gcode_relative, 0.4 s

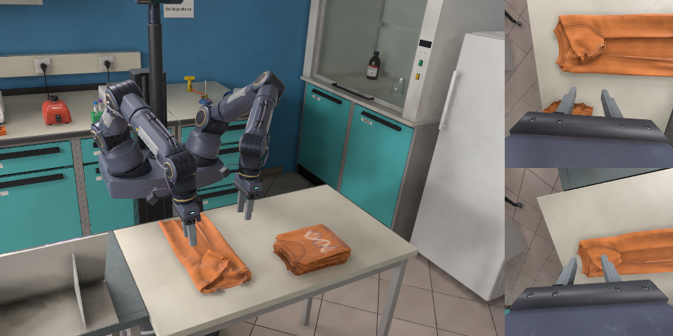R 635 -100 177, 8 9 -99, -100 5 -8, 45. L 568 105 176, 8 -11 -99, -100 4 -8, 47. Base. Camera 1613 -455 898, -79 44 -43, 46 89 6

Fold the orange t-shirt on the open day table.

T1 G91 G1 X0.1 Y-0.6 Z0.1 A0.3 B-0.1 C1.7 S48.4
T2 G91 G1 X11.9 Y-0.1 Z0.0 A-0.1 B0.6 C1.7 S47.1
